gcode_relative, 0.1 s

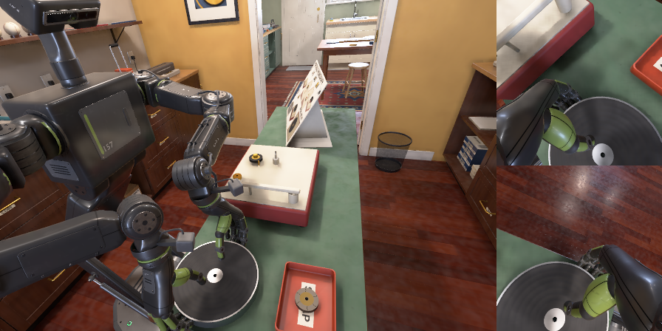R 452 -277 877, 27 42 -86, -5 -89 -45, 63, tips 15 9 124, 21 87 125, 4 88 125, -13 85 122, -27 83 111. L 478 -137 876, 12 -49 -86, -25 -86 45, 63, tips 15 -10 125, 21 -88 125, 3 -88 125, -12 -85 122, -27 -87 109. Base. Camera 691 -486 1377, -32 77 -55, 94 32 -9

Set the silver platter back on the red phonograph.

T1 G91 G1 X0.1 Y1.2 Z0.5 A0.0 B0.0 C0.0 S50.7
T2 G91 G1 X-0.4 Y-0.3 Z-0.8 A0.0 B0.0 C0.0 S49.4
T2 M100 (index) 0.1 1.0 -0.2
